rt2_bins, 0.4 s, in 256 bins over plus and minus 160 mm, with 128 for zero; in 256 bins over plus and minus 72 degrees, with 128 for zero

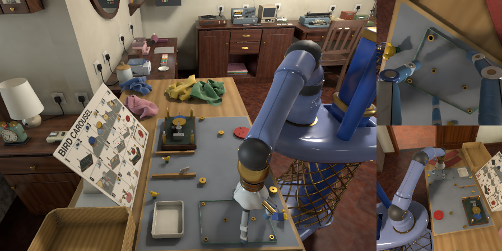R 384 462 31, -9 0 -100, 100 0 -9, 113, tips 0 -50 148, 65 27 148, -68 28 148. Base. Camera 556 849 648, 0 -81 -58, -100 2 -3

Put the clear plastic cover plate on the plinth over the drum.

0 128 129 150 128 125 128 78 128 128 128 128 128 128 128 128 128 128 128 128
